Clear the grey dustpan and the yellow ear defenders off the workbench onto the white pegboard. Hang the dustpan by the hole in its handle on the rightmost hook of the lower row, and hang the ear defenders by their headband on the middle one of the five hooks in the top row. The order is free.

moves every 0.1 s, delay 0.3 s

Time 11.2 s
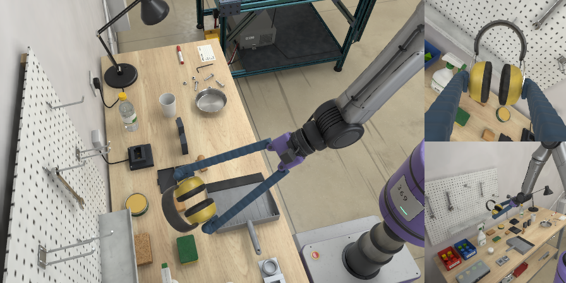C555 R482711346419555483456460580131e616555372

R483467458485503511500
R482467459485503511500
R480467460485504511500
R479467460484504511500
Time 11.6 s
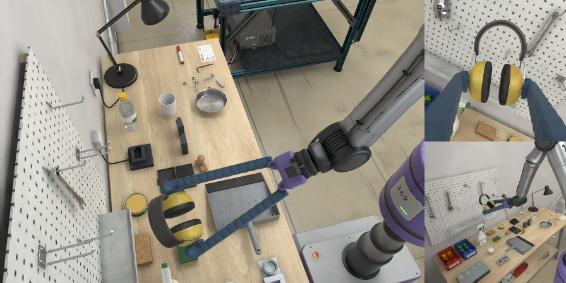C555 R474698327411539478466473590131e613559363

R479469463485503511500
R478471467486503510500
R481477475489502509500
R487483484492501506500
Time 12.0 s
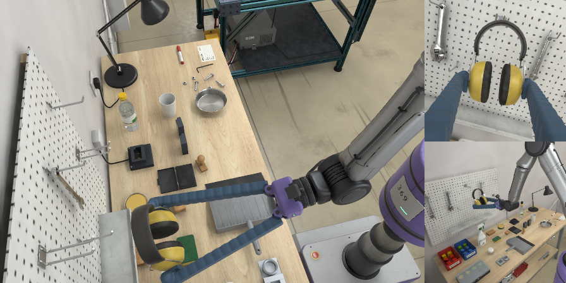C555 R466686311405522477474488596131e609563354

R495490493496500504500
hold
R502497500
hold
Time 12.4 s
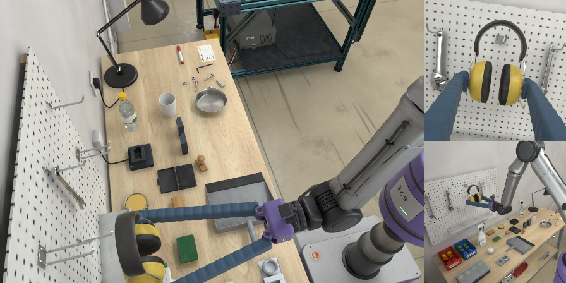C555 R459678302403509478478500597131e603570345

hold
R498496500
R493496500
R484496499
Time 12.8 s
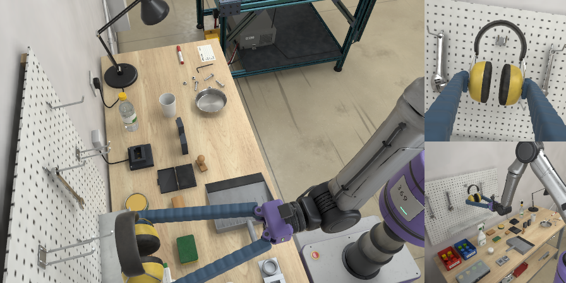C555 R459678302403508477477500597131e602571344

R476495497
R470495495
R469497494
R469501494500500500500
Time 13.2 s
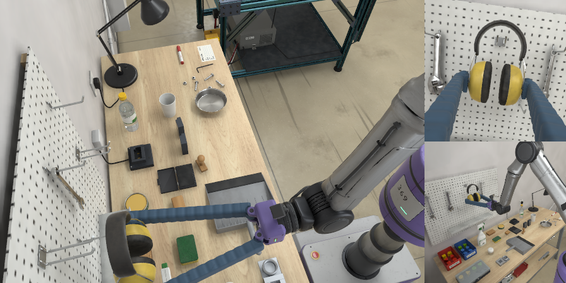C555 R452677301403508478477500597131e600572345

R470506493
R479511495
R490514497
R498513499
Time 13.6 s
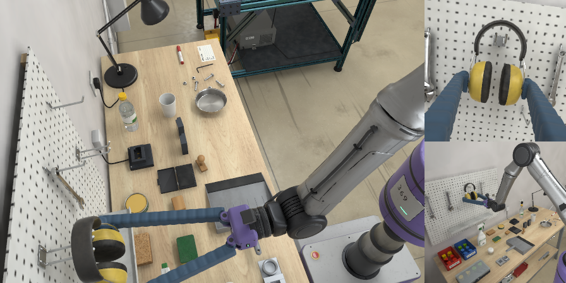C555 R438679298403508478478500597131e593578344

R501509500
R501506501
R501503501
hold
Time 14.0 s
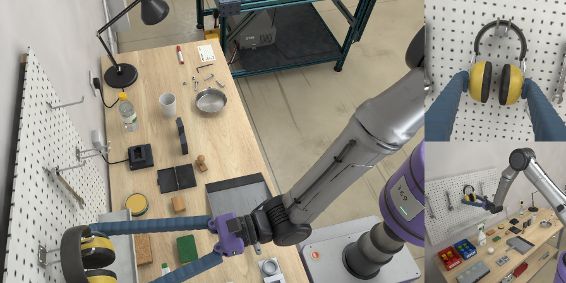C555 R434684297403508478478500597131e589583343

hold
hold
R501498500
hold
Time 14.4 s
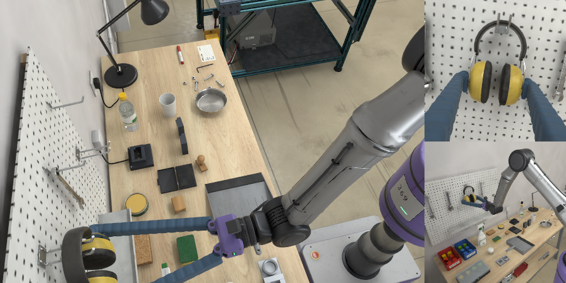C555 R434686297403508478477500597131e588584342

hold
hold
hold
hold
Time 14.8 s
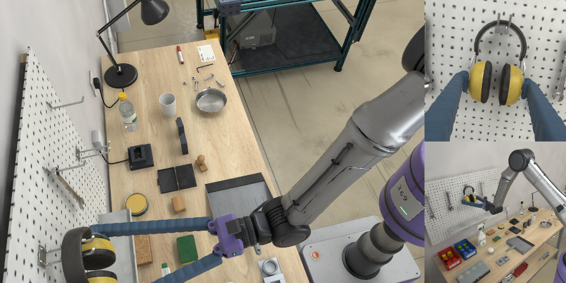C555 R434686297403508478478500597131e588584342

hold
hold
R501498500500500500531
hold
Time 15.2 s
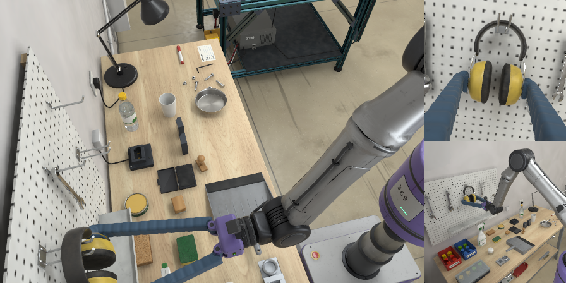C555 R434686297403508478478500597131e588584342

hold
hold
R502497501
R506498502
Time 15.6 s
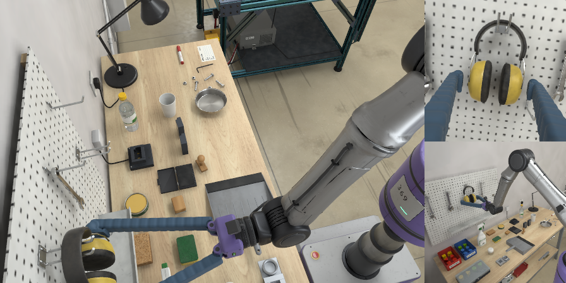C555 R434686297403508478478500597162e588584342

R511499503
R521499505
R531499507
R536498509
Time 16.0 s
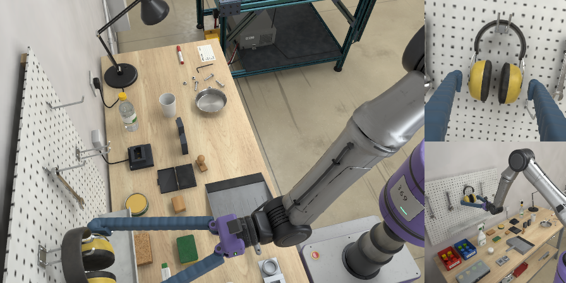C555 R436686298403508478477500597162e589583342

R536497509
R528498506
R519498503
R509498501
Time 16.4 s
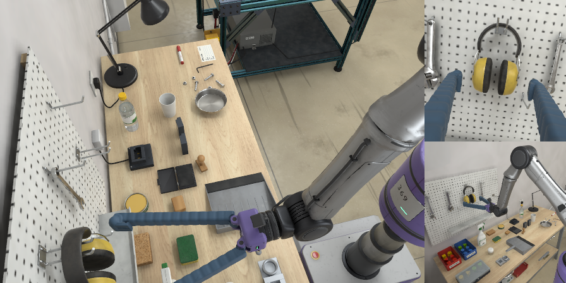C555 R450686301403508477477500597162e593578343

hold
hold
R505501503501498499500
R511505506503496498500
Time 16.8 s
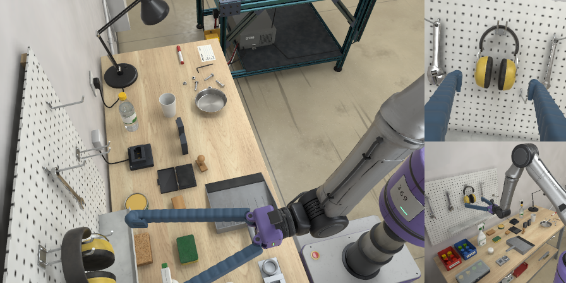C555 R455686302403508478477500597162e595577342

R519511513505492496500
R526519517507489494492
R530523520508487493500
R532525520509486492488
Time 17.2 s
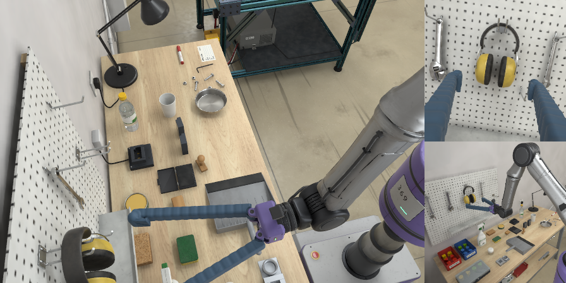C555 R458689304404511474474497596162e595576345

R533526520509485492500
R533525521509485492489
R532525521509485492500
R531525520510485492490
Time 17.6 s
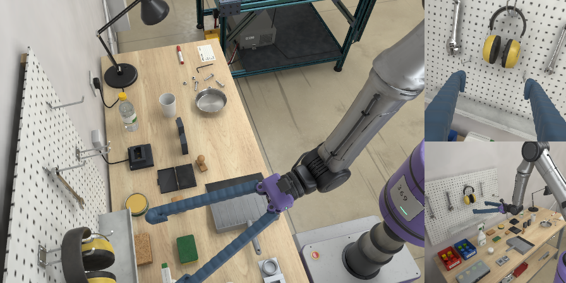C555 R470699312412524460456489589145e595571360

R531525520510484493500
R531525521510485493491
R530527521510485493500
R530528520510485493489
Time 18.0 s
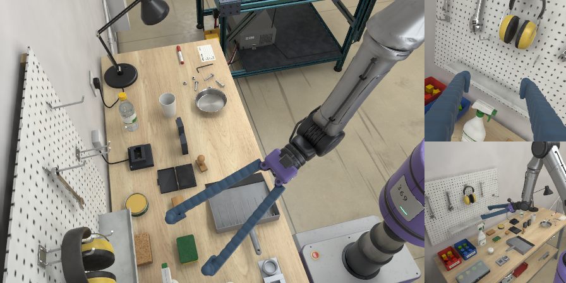C555 R483711321424538447437482576124e597568377

R530530521510485493500
R529531522510485493490
R529532521511485493500
R528533521511485493491
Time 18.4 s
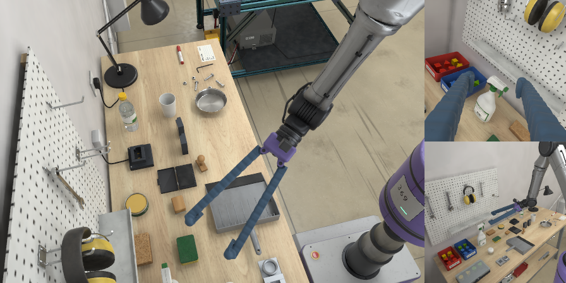C555 R496724330440552439421478558104e598567390

R528534522511485493500
R528536522511486493489
R527537521511486493500
R527538520511485493490
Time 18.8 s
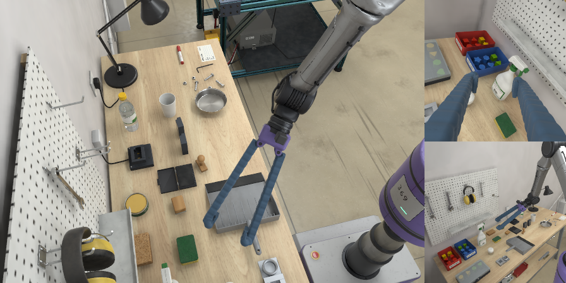C555 R509741341462568437408478533085e595571399

R526540520511485493500
R525540520511486493500
R525541520511486493500
R524541519511486493500
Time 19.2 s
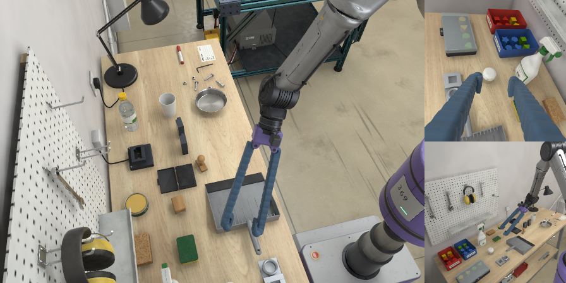C555 R519756349479578441402483512065e590575402

R521540517511487493500
R518538515510488494500
R514528511508491496500
R510516507506494498500
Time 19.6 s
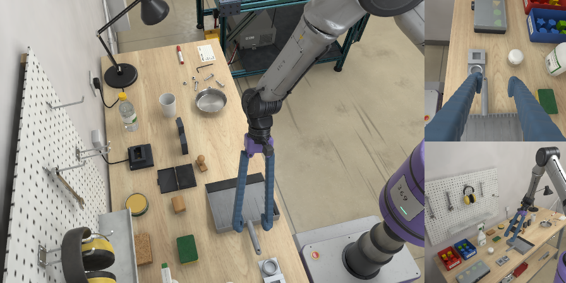C555 R530777359501588452401494487065e578588401

R505506503
R503501500
hold
hold
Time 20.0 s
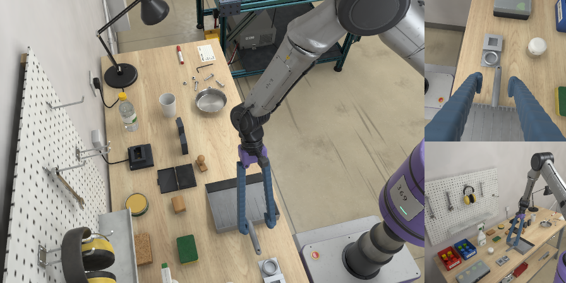C555 R533786362509591460403499477065e573593398

hold
hold
R498502502500500499492
R496507504500499499490
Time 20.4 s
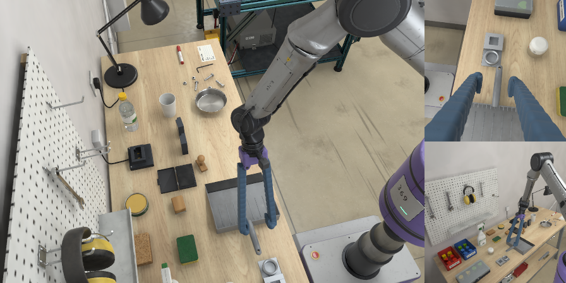C555 R534786362509591460403499477065e573593397

R494518505
R494526505
R497528504
R499524504
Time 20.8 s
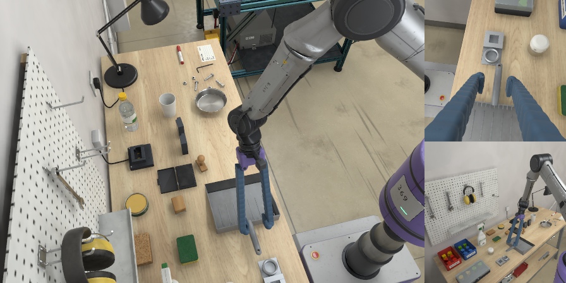C555 R532789363510591461403500477055e571595398

R500518503
R500513502
R501509501
R501505500
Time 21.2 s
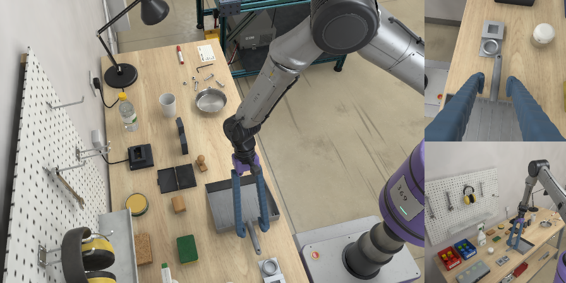C555 R531802365511591460403501476055e564607400

hold
hold
R501499501500500501460
R501499501500500501460
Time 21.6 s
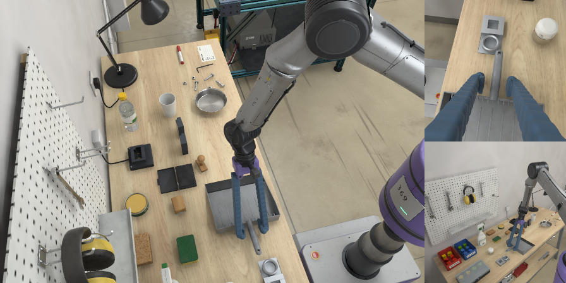C555 R531805365510591460403501477055e562609401

R501498500500500500460
R501497500500500500464
hold
hold
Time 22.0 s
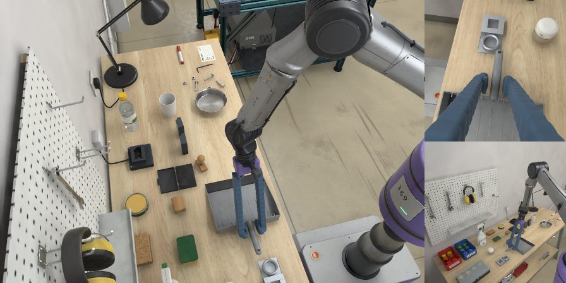C555 R531806365509591460403500477021e562609401

R501497500
R500492500499500500500
R500485500498500499500
R499472501495501499500
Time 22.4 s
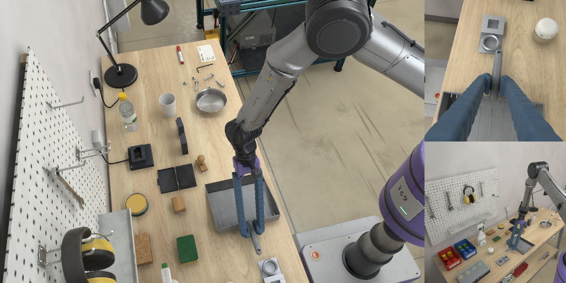C555 R531805365509591460403500477021e562609401

R498461501493500499500
R495451501492500498500
R492447501491500497500
R491451502491500498500
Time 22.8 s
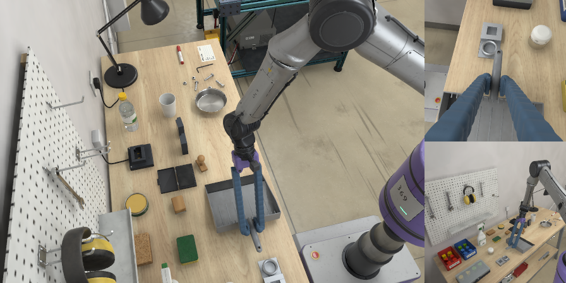C555 R530798365510589455403500477021e564607403

R490457503491500498500
R493469502494500499500
R495481501496500500500
R498490500
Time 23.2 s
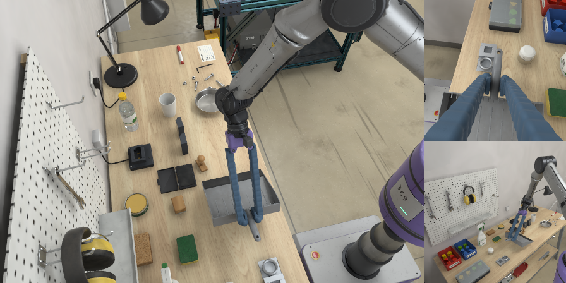C555 R526777366513582444403500477021e570600410

R500495501500500500500
hold
R501498500
hold
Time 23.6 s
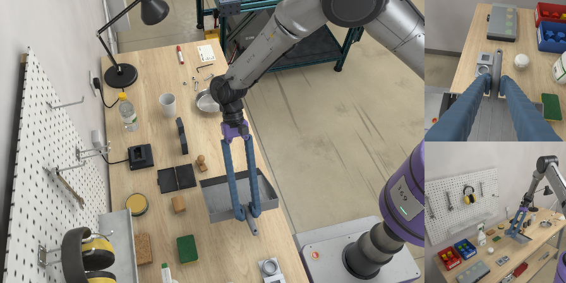C555 R525770366514578440403500477021e571599413

hold
R499494501501501501500
R496489502501504501500
R492481504502507501500
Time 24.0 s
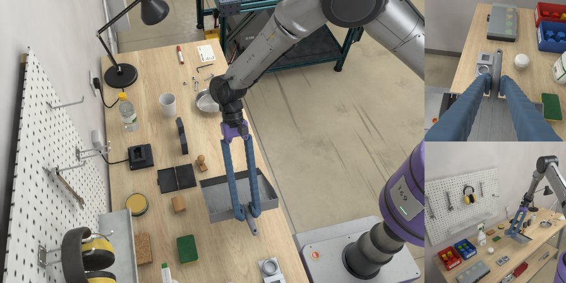C555 R525770366514578440403500477021e571600413

R487474507502510501500
R481469509501514501500
R475466512501516502500
R472465514500517503500
